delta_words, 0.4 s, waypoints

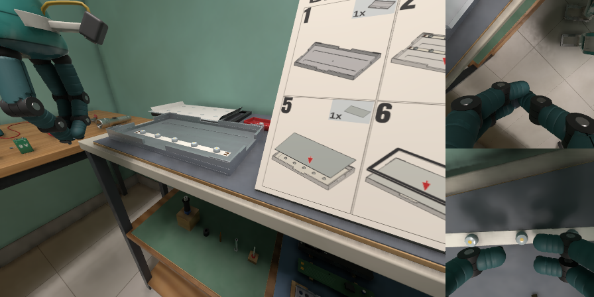R 592 116 354, 4 100 5, 79 -1 -61, 24, tips 0 -21 130, 12 20 131, -12 20 130. L -216 67 196, 1 100 0, 25 0 -97, 0, tips 0 7 145, 12 1 144, -12 -13 146. Base. Head -14 26. Camera 979, 0 44 90, 100 0 0

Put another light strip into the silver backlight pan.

R down 13 near 1 tipaway 0 open 1t500500500i500500500m500500500 L right 0 open 1t500487494i500508496m500516493 B500500500
